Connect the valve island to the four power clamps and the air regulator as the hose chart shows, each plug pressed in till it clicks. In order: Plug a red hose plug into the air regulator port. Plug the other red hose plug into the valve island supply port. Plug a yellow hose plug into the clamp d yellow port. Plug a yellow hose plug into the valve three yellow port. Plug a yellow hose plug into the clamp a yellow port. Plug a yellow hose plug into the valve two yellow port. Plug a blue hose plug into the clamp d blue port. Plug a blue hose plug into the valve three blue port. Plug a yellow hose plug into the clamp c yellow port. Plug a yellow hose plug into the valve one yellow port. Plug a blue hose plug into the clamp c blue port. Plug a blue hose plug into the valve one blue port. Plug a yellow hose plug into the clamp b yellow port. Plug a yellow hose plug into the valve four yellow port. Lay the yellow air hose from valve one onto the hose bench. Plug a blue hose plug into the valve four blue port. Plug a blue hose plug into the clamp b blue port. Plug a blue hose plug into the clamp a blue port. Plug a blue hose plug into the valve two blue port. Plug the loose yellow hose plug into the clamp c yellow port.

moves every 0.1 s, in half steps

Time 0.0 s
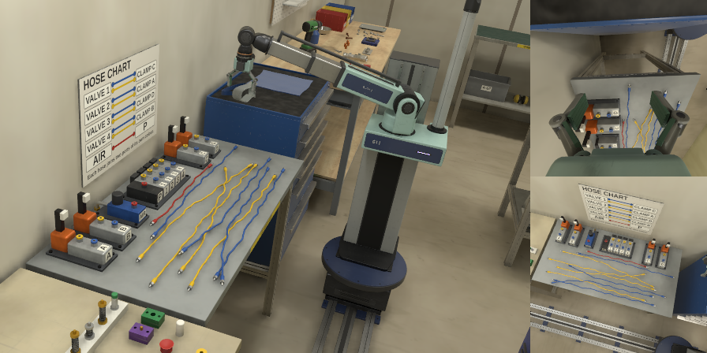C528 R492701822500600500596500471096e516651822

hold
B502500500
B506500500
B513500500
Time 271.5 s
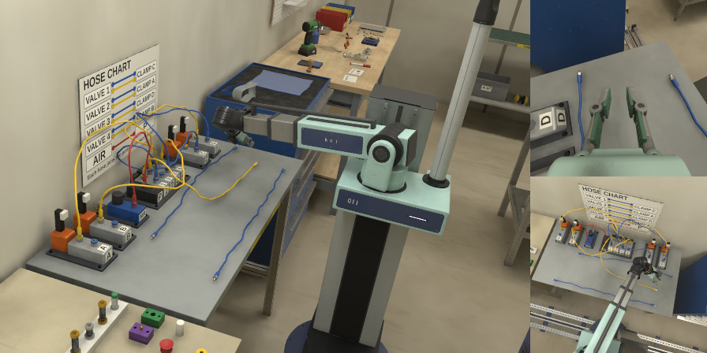C528 R504735758541564565585500447026e503695709

R500536504516474491500
R500528504510484496500
R500518502504490500500
hold
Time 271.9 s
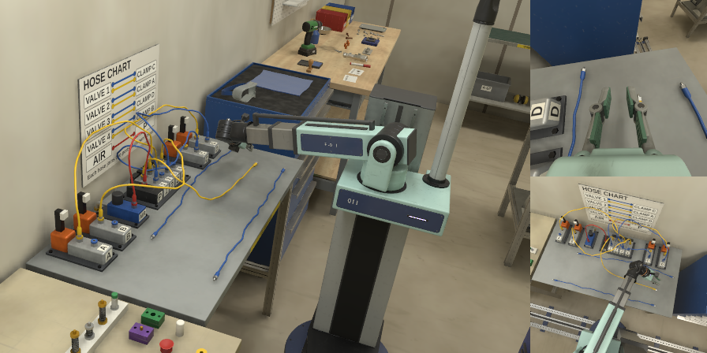C528 R504740759535557574591500457026e506702705

R500504500
hold
R500502500500500500500
R500500500
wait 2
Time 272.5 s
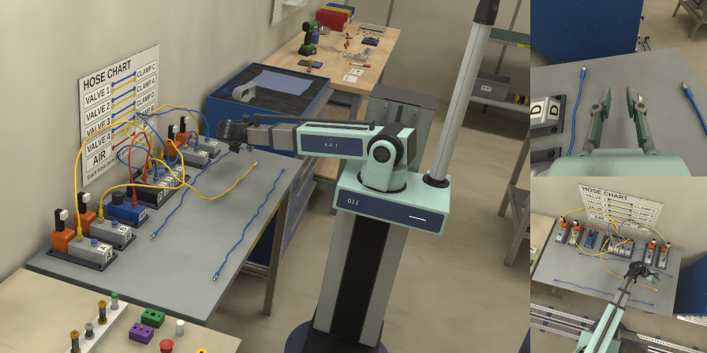C528 R504741759534557574591500458026e506702705

R496498508498500500491
R493498518496500502500
R483496539492500504500
R474494555488500506500
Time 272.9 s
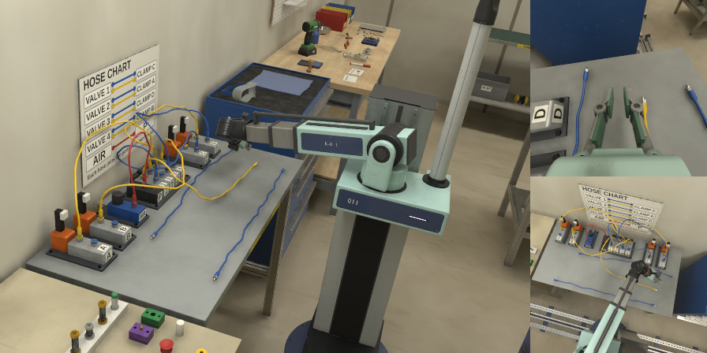C528 R503740762533560573591500458017e505701708

R468494571484500507500
R467494577482500509500
R467496579482500509500
R467500579482500509500
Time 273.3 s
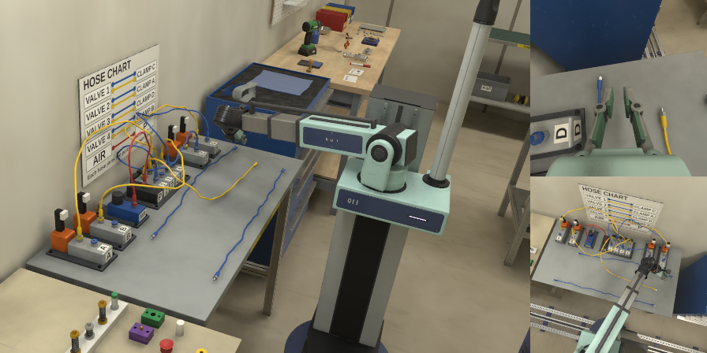C528 R497739775531568566591500458017e501697722

R467506581482500509500
R469516579482500509500
R478534567486500506500
R488552548490500504500
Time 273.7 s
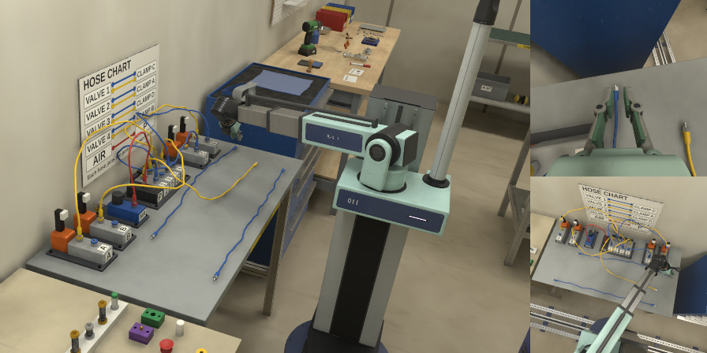C528 R493743787528576559591500458017e497695737

R499564526
R506564510500500500500
R508546500510500498500
R508526496518500493500
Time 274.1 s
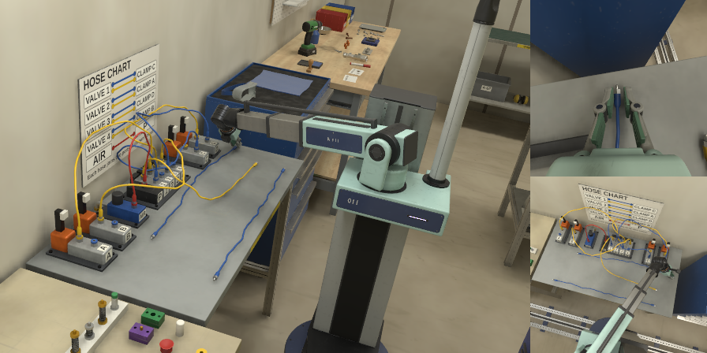C528 R493752789528575560591500458017e496704741

R504512494522500491500
R500508496520498491500
R498508498516498491500
R498506500512500494500
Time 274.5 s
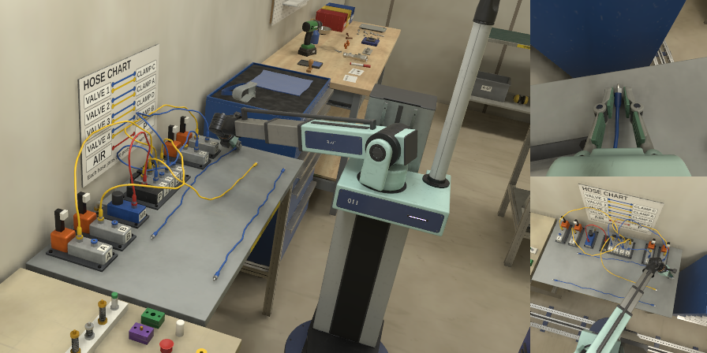C528 R493754789531566568591500458017e495709736

R500504500
hold
hold
hold
R500502500500500500483
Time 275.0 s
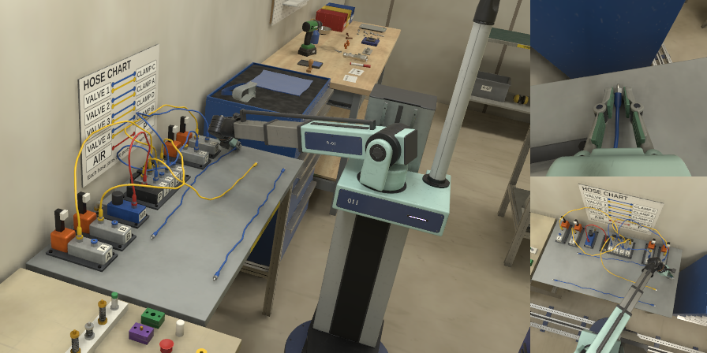C528 R493754789532564569591500458017e495711735

hold
hold
R500500500
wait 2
R500496500
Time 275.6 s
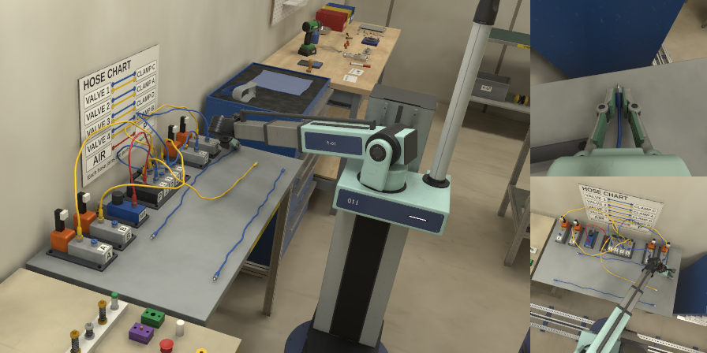C528 R493754789532564569591500458011e495711735

R500488500
R498466494496506502500
R496434486488512506500
R489408470478522511500
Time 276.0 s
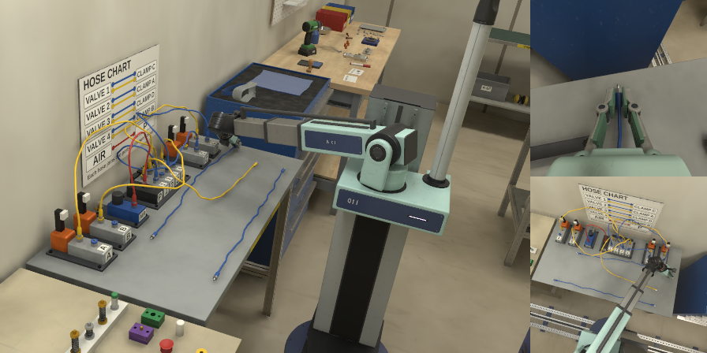C528 R493750788533566567590500456011e494706735

R484394452471530517500
R480398437465536521500
R477408425463538525500
R475422417463540529500
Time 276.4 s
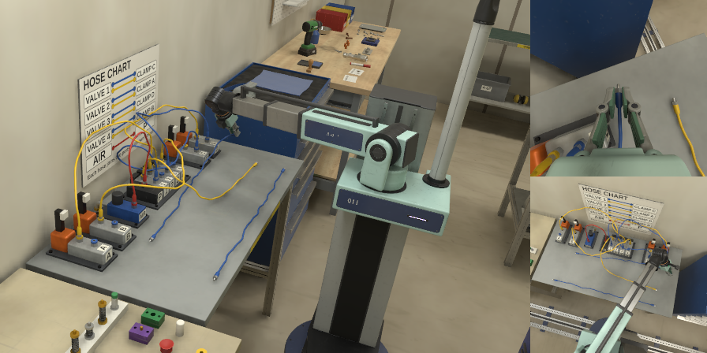C528 R490733779535581548580500440011e490685737

R475432413465542531500
R475442409467542531500
R477450405469542533500
R477456399471540535500
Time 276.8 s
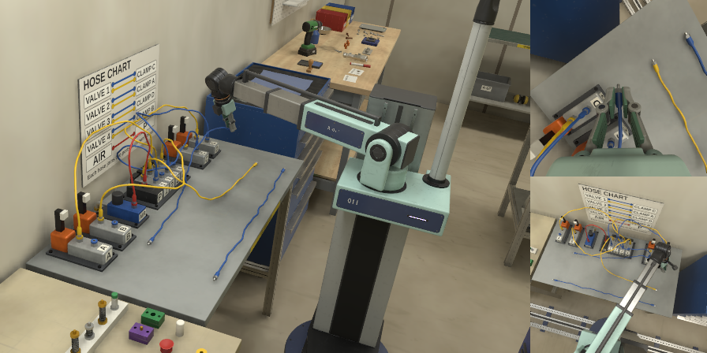C528 R486722764528593524564501423011e491670736

R478462395473540539500
R478468393475542541500
R476472393477542541500
R476478391479542543500
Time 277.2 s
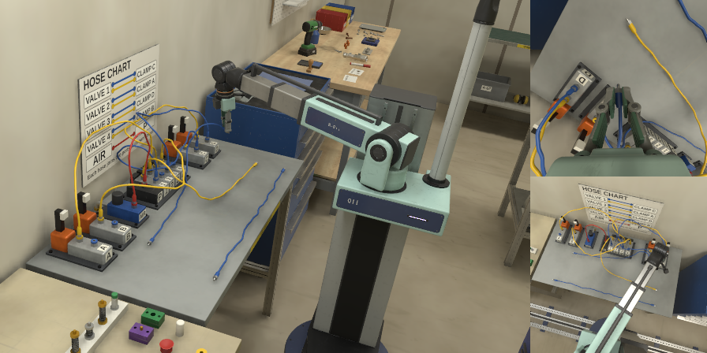C528 R483716747510599506544501410011e498662729

R474482391481540543500
R474488391483540545500
R472494393488540546500
R469500397490540546500
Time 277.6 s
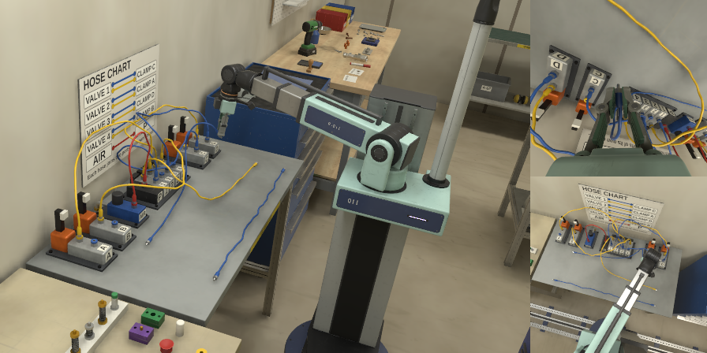C528 R478714729485599497522501402011e508660717

R467508401494542546500
R461516409496542546500
R457526415500540548500
R453534424502540548500
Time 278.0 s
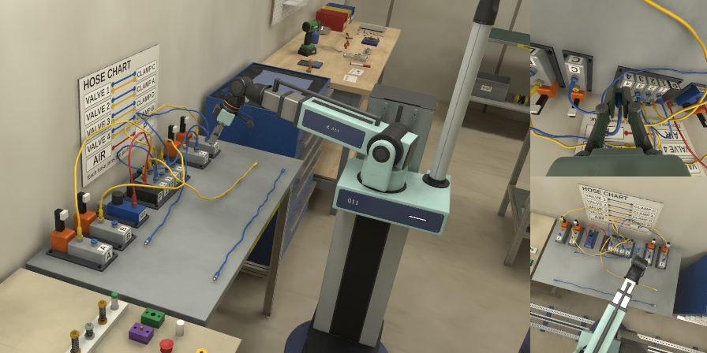C528 R472716713460591501498500400011e517666700

R450546432506540548500
R440558450507538542500
R425570474507530536500
R410568499505520526500
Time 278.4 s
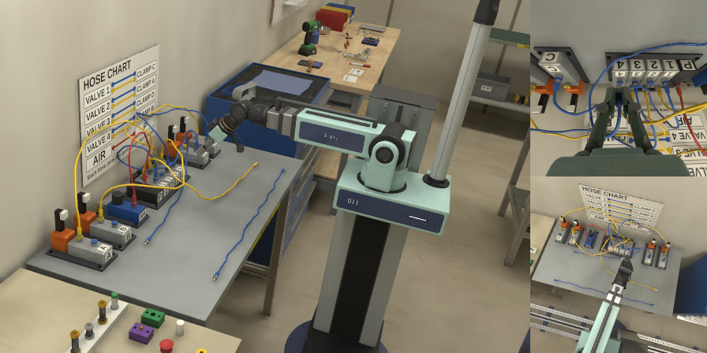C528 R462725704440579515476500403011e519679686

R397552517
R399532525502504506500
R415518525
R441510518
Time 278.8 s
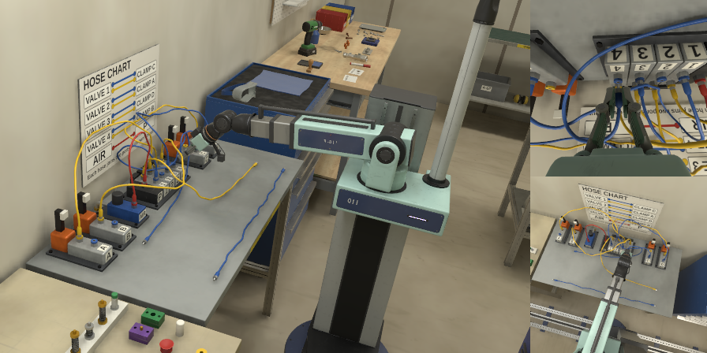C528 R446732707436575519472500404011e506686688

R466504511
R484502505
hold
hold
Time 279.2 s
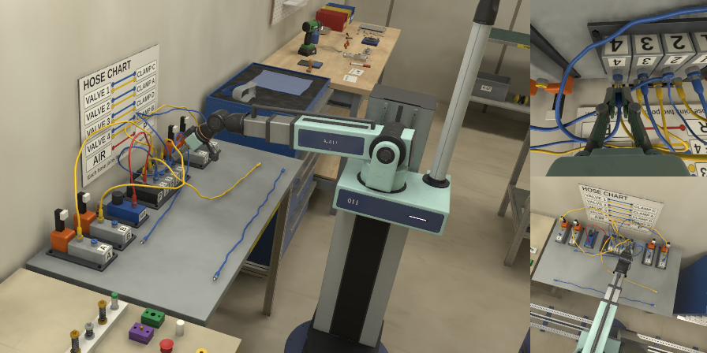C528 R442733708436575519471500404011e501687689

R498500502
hold
hold
R500500500
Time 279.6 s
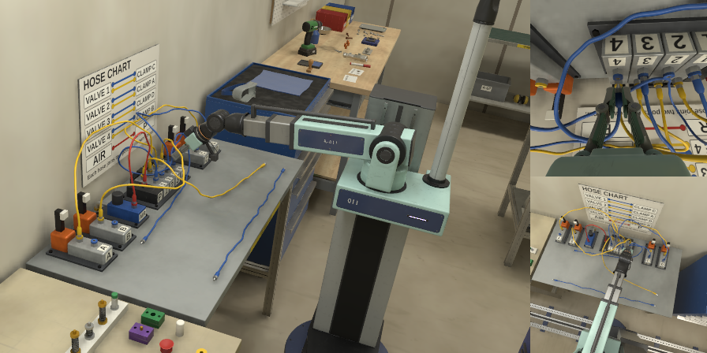C528 R442733709436575519472500404011e501687689

hold
hold
hold
hold
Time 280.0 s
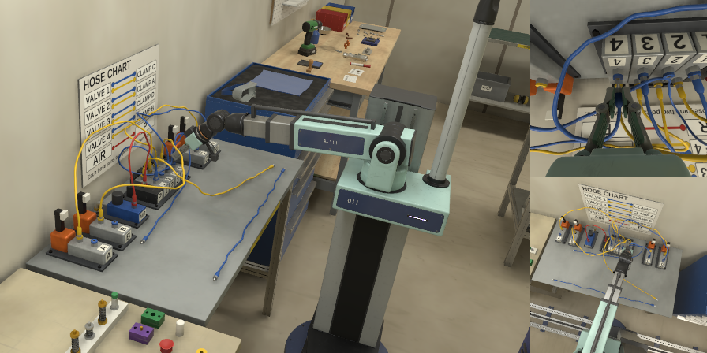C528 R442733708436575519472500404011e501687689

hold
hold
hold
hold
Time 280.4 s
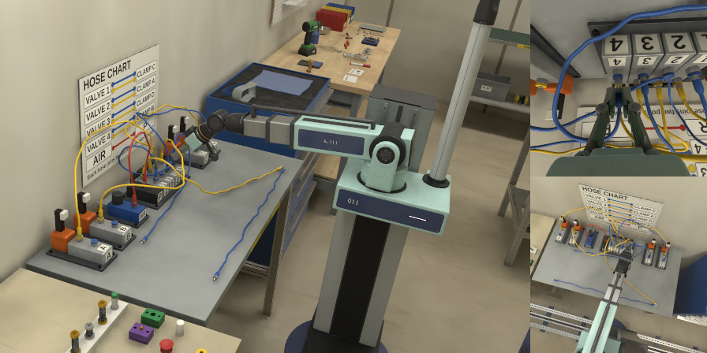C528 R442733708436575519472500404011e501687689

hold
hold
hold
R500502500
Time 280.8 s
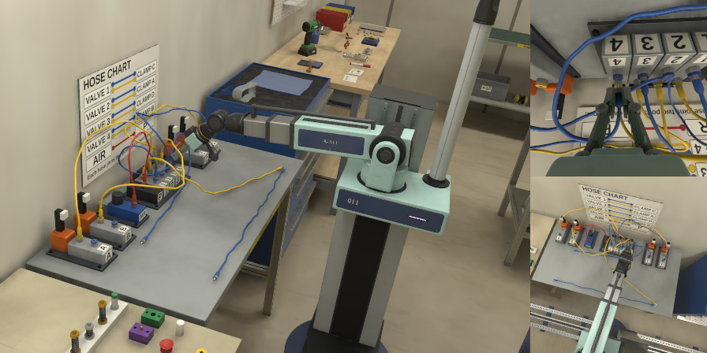C528 R442733708436575519472500404011e501687689

R500506502
R498512502
R498518502
R498522500
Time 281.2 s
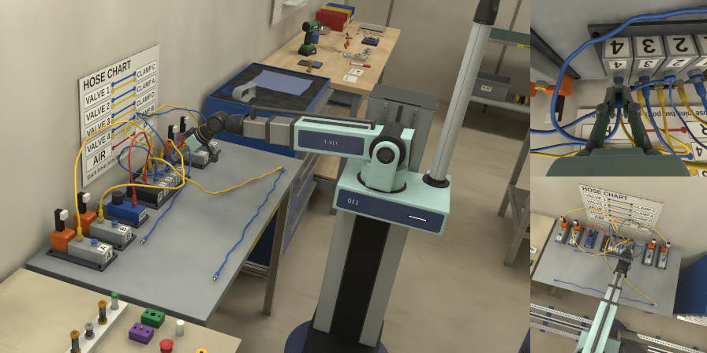C528 R441735709436575519471500404011e501688689

R500522500
R500518500
R500514500500500498500
R500512500
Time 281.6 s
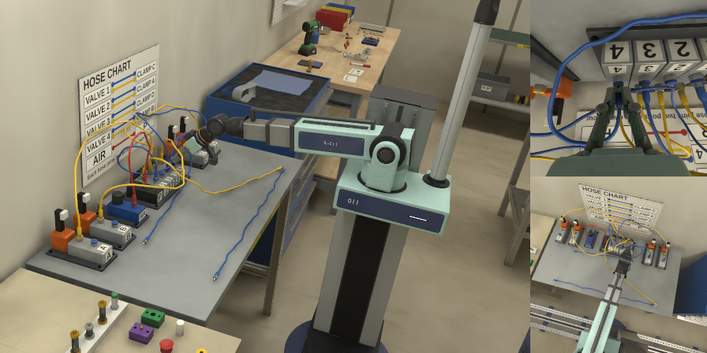C528 R441736709435574519472500404011e501691689

hold
hold
hold
hold
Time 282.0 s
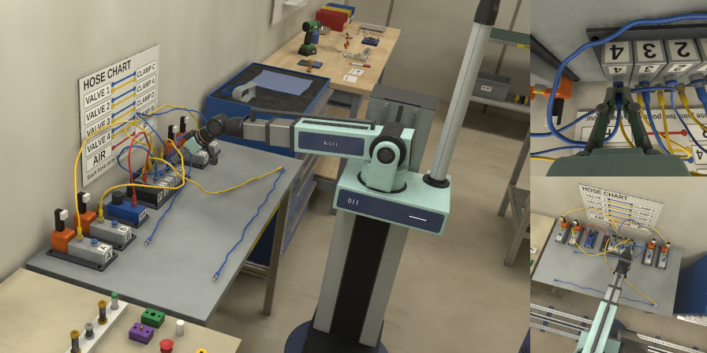C528 R441736709435574519471500404011e501691689

hold
hold
hold
hold
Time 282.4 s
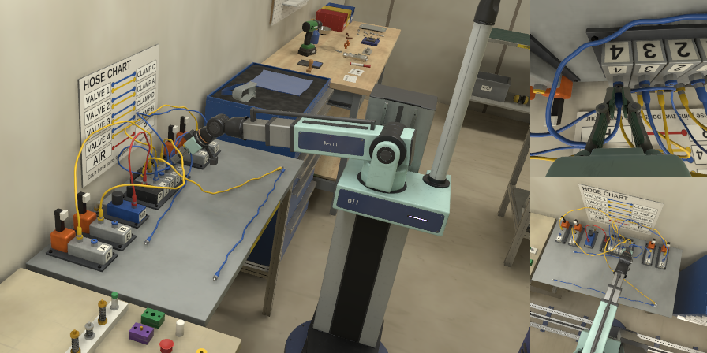C528 R441736709435574519471500404011e501691689

R500512502
R500516502
R500522502498500494500
R500528500
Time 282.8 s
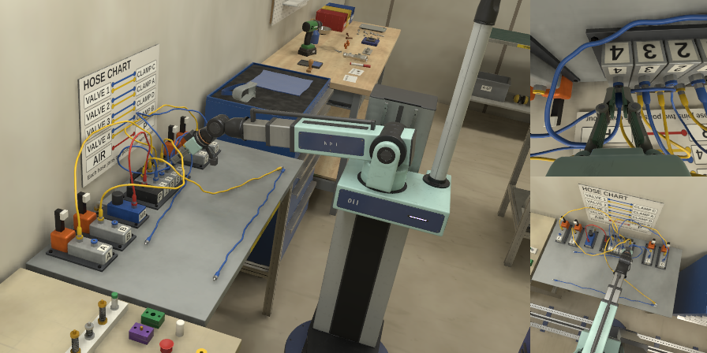C528 R441737709435574519472500404011e501691689

R500530500
R500528500
hold
hold
R500516500
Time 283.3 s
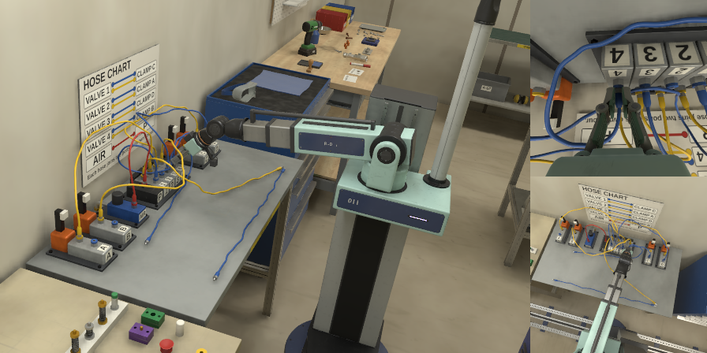C528 R441738709435574519471500404011e501692689

R500508500500500494500
R500502500500500496500
R500498500
hold
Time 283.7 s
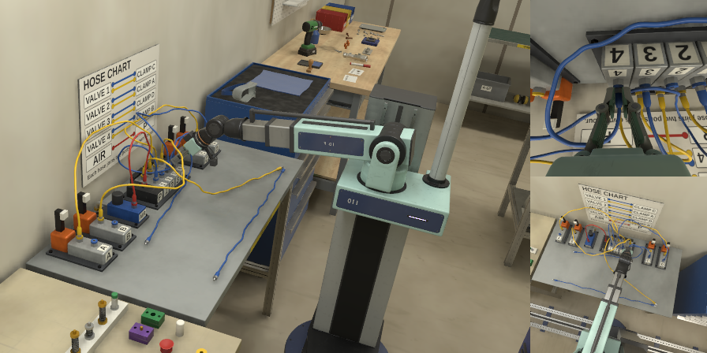C528 R441738709436575519471500404011e501692689

hold
hold
hold
R500498500500500500518
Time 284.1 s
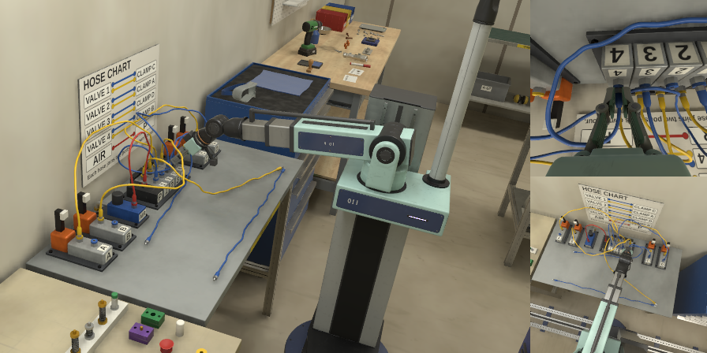C528 R441738709436575519471500404011e501691689

hold
hold
hold
hold
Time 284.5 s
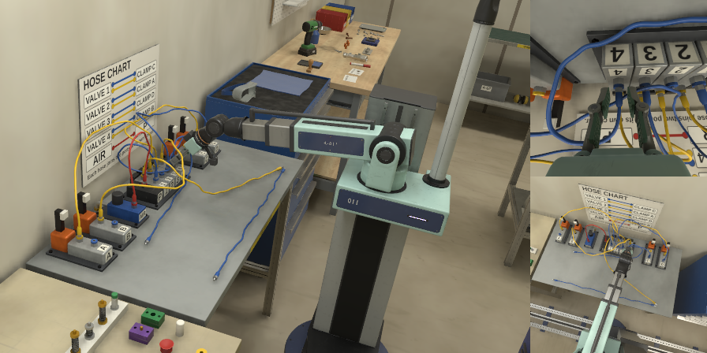C528 R441737709436575519471500404029e501691689

hold
R502498500
R506492498
R522474493
R544448485
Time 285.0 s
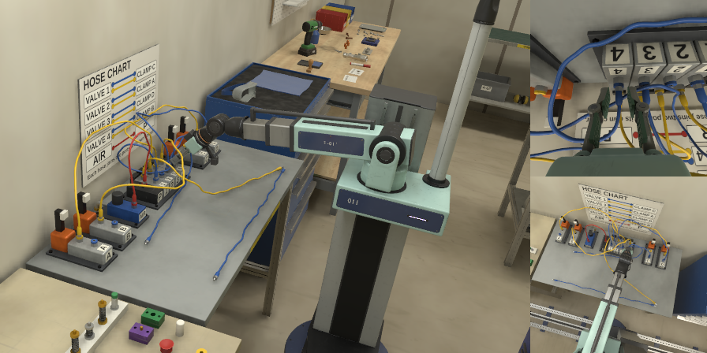C528 R442736708436575519472500404029e502690689

R567420474500502500500
R585396463500506498500
R588384447498510492500
R584380431496516488500
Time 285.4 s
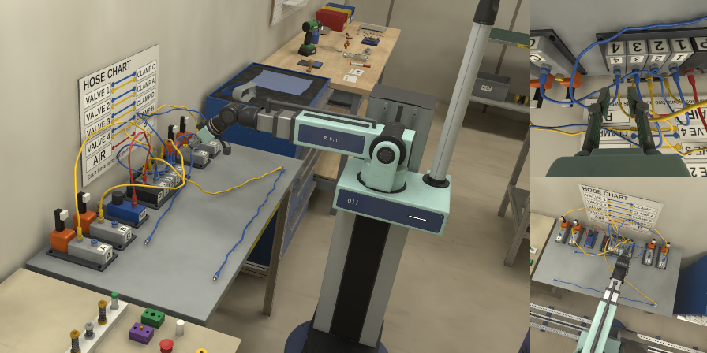C528 R455721703438576520469500405029e514677683

R569386410493526482500
R550396388489534478500
R532412371487542474500
R515428355487548476500
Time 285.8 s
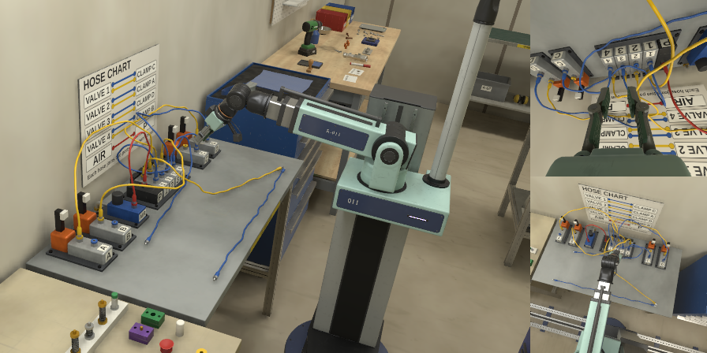C528 R465703686451583525454500411029e517659667

R503446346487550480500
R495460338489552484500
R490474334492550488500
R486484332494550492500
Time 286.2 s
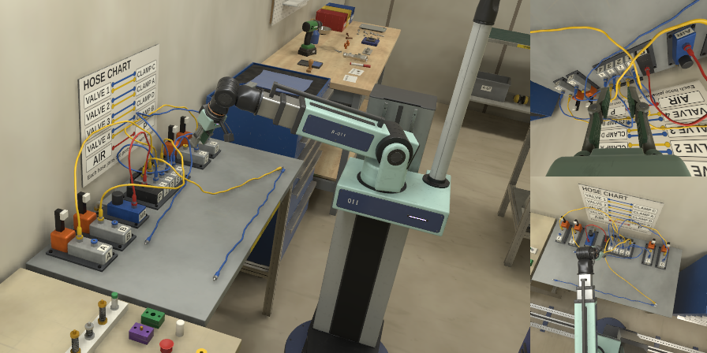C528 R465695660468589532430500428029e508649643

R482492330496550496500
R478500333498550498500
R474508333500548500500
R470516335500548500500
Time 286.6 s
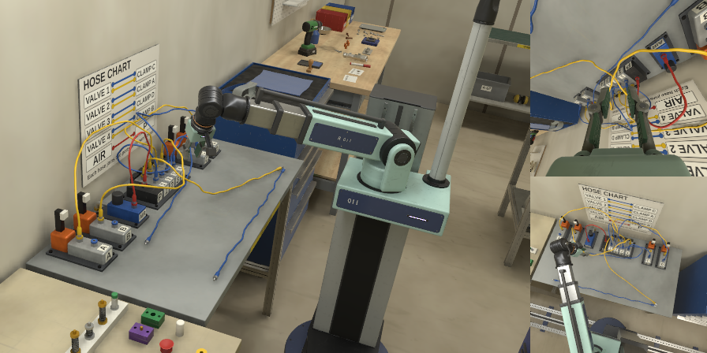C528 R462694633479590538413500451029e497648617

R465526337502548502500
R457536341502548502500
R449548348504548502500
R441560356504548500500
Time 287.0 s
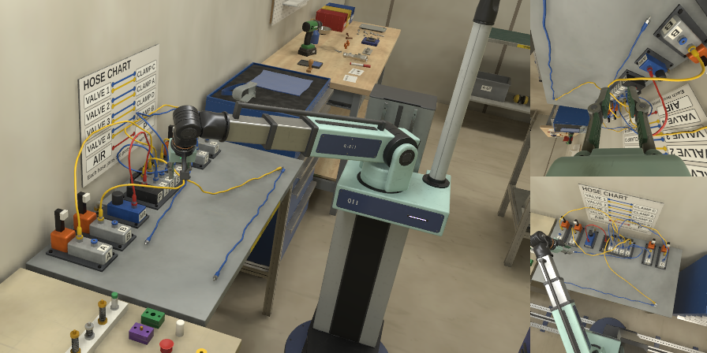C528 R455699606489589544403500477029e484652591

R432578374506548500500
R425598398506546500500
R424616439506540500500
R431630484504532500500
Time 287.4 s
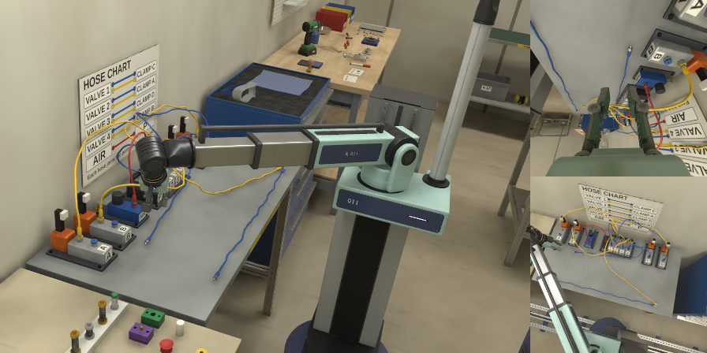C528 R443714588502587549400501503029e465666571

R447632524502524500500
R464624549500516502500
R480604555
R492580550
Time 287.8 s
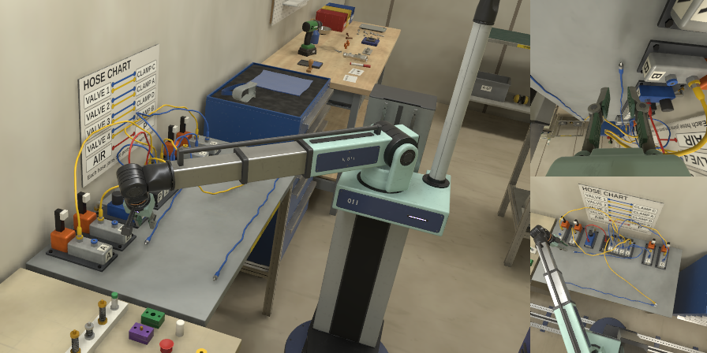C528 R436735594508586550401500515029e454684575

R497554534
R499532520500500500500
R500516510
hold
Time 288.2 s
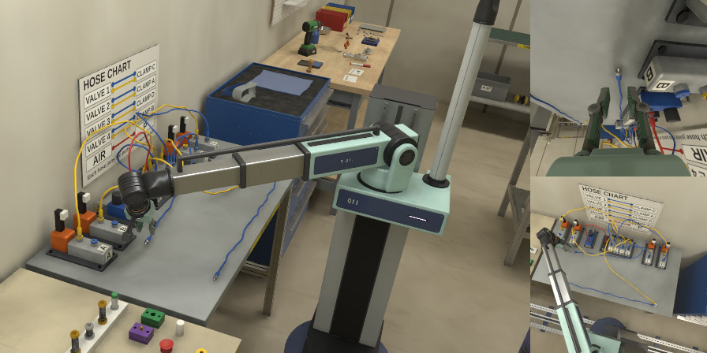C528 R436742598508587550401500515029e454690579

hold
hold
R500500500
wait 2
R500508506500498500500
R502518514500494500500
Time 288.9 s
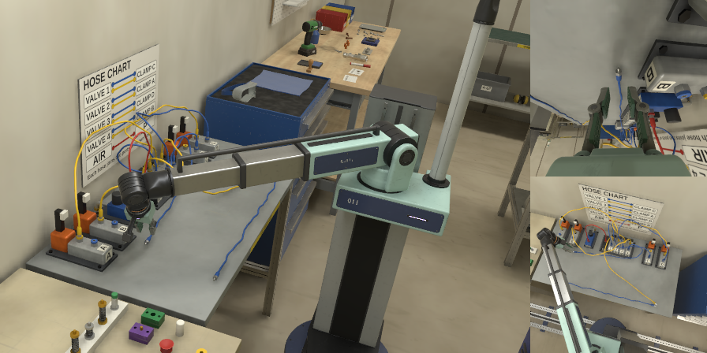C528 R436743598507587550401500515029e454691580

R505536528500490500500
R505548538500488500500
R505552538500490500500
R505550534500492500500
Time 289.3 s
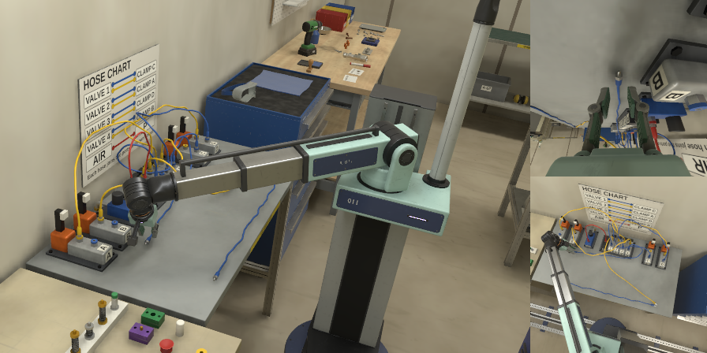C528 R436749604505586550400500509029e457697584

R503536524
R502522514
hold
hold
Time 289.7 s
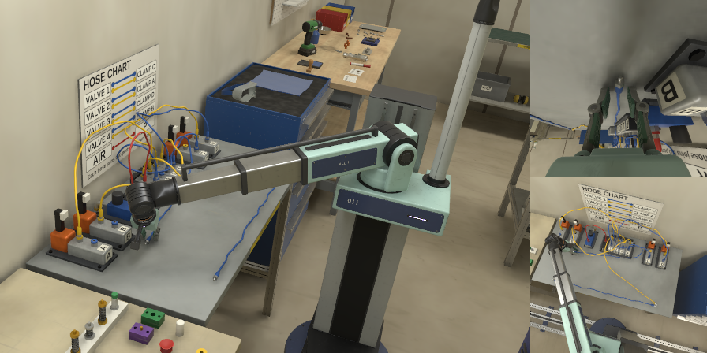C528 R437754607504586550400500507029e458701587

hold
R500502500500500500471
hold
hold
hold
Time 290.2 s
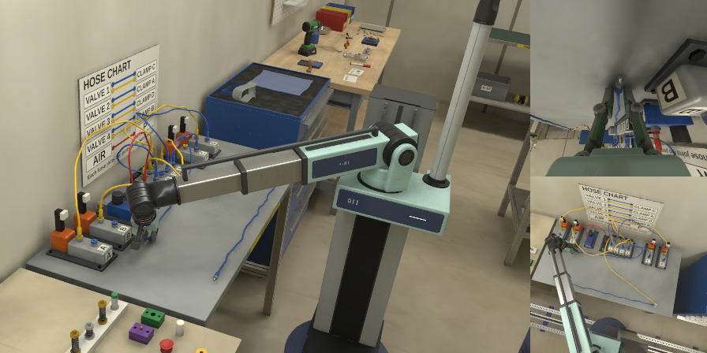C528 R437754607504586550400500507011e458701587

hold
hold
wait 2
R500494498
R502488490
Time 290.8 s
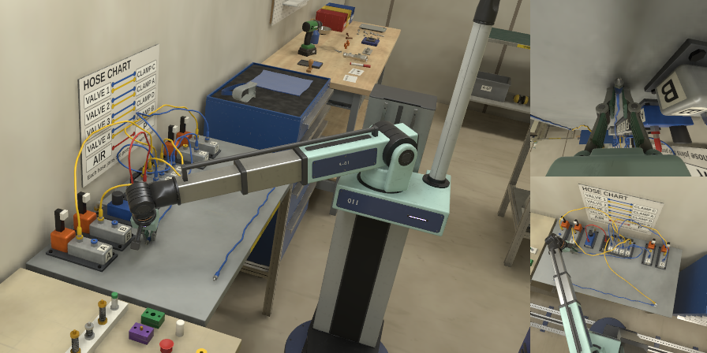C528 R437754607504586550400500507011e458701587

R511476470500498500500
R522468447500494500500
R536470427500492500500
R547478414500490500500
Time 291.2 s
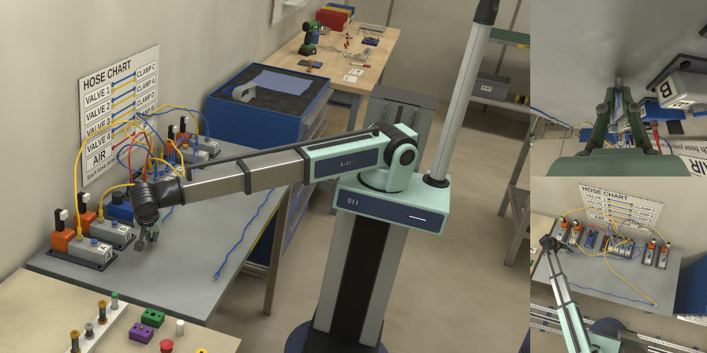C528 R441749598502586550400500504011e461697581

R555486410500490500500
R561492408500488500500
R563496412500488500500
R567500412500488500500
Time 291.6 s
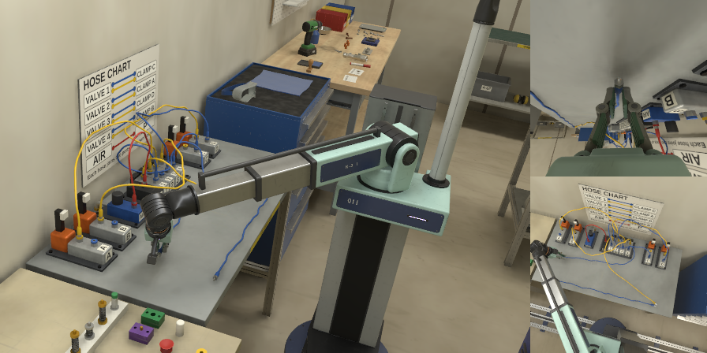C528 R451748583498586551400500497011e472695568

R567504414498490500500
R569508416498490498500
R565514422500490498500
R562520428500490500500
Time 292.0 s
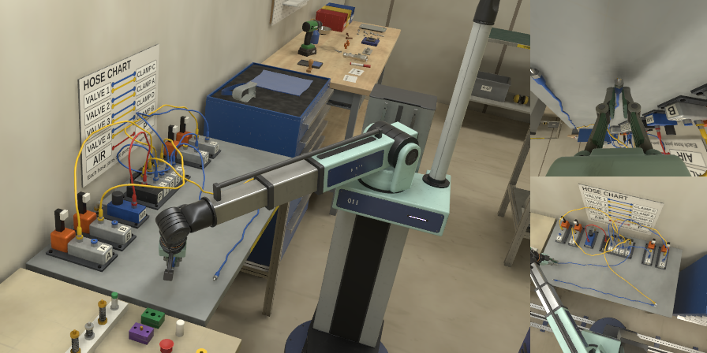C528 R462749569496586550400500491011e483696556

R548526442500492500500
R537528457
R521524475
R512516488500498500500
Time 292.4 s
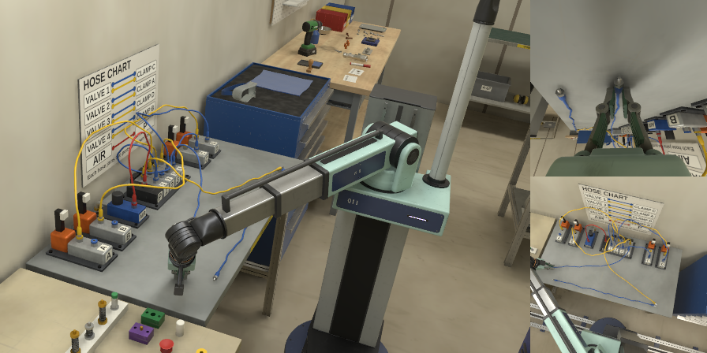C528 R468754562494586550401500488011e490700549

hold
hold
R500500498
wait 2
R500500500500500500513
